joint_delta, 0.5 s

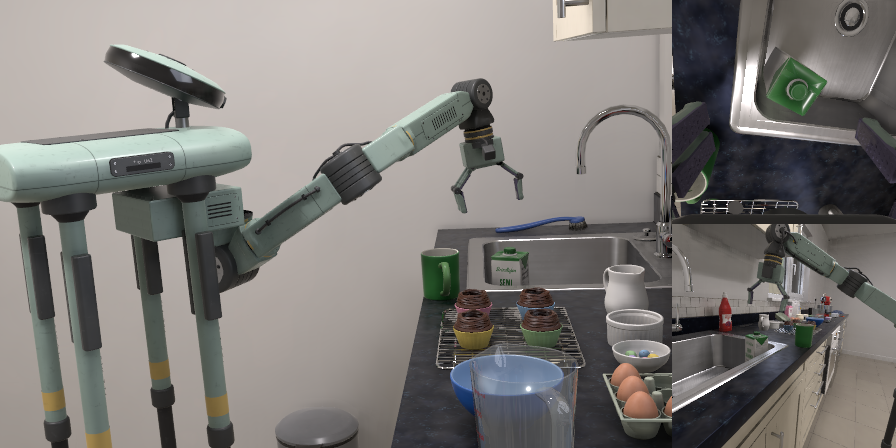R joints 67 121 -82 66 -69 102 127, 745 -285 167, 12 -8 -99, 83 -54 14, 117. Torso joints 582. Camera -572 -1568 485, 56 81 -18, 81 -58 -7

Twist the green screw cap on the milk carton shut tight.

R524486552545471510530502
